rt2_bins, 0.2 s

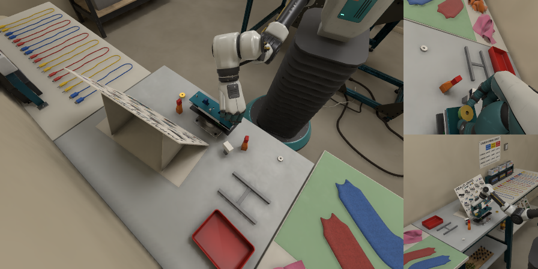R 662 -258 112, 0 0 -100, 77 64 0, 13, tips 17 27 124, 15 65 125, 7 44 64, -10 42 57, -22 42 52. Base. Camera 1039 -203 630, -45 -20 -87, -44 90 2

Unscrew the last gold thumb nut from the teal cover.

0 128 128 128 128 127 44 208 128 128 128 128 130 128 128 128 128 128 128 128 128 128 128 128 128 128
